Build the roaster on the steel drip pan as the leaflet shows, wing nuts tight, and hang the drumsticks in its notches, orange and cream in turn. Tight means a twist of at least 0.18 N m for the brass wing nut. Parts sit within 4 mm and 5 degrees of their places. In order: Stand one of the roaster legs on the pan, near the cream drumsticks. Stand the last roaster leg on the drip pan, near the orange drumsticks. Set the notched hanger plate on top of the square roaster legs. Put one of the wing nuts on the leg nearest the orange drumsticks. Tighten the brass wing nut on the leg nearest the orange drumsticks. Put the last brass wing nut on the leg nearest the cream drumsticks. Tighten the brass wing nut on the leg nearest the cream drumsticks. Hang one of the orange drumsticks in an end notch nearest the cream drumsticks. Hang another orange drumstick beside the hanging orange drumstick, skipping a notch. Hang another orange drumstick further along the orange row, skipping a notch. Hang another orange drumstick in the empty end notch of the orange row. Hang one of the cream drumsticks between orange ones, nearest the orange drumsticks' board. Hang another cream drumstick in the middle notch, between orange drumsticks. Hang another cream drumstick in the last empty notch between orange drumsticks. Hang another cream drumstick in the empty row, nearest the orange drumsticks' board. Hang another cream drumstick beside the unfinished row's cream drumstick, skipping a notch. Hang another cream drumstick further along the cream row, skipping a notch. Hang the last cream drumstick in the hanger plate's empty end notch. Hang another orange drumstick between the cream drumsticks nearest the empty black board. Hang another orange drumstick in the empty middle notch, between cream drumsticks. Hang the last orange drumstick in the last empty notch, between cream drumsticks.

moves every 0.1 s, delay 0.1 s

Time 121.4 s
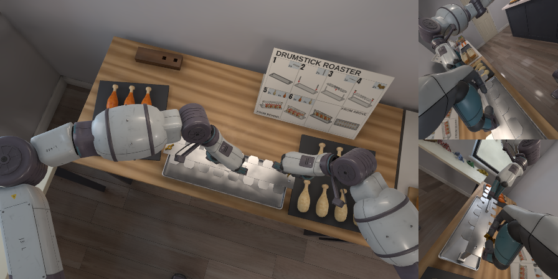C574 R568755296500600501406499534001t524542633i527572635m509556579e639707189 L515753304499600499408500538022t524472633i525412635m509446593e385682289

R506515497 L505506508501492499500e500498500
R500510500 L502503504501496499500
hold
hold
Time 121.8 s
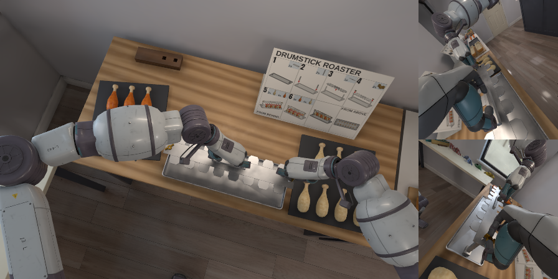C574 R571760295500600500404500529001t524542633i527572635m509556579e639710187 L516756307500600500404500528022t524472633i525412635m509446593e386682289

L500499499500500500500
hold
hold
R500501501
hold
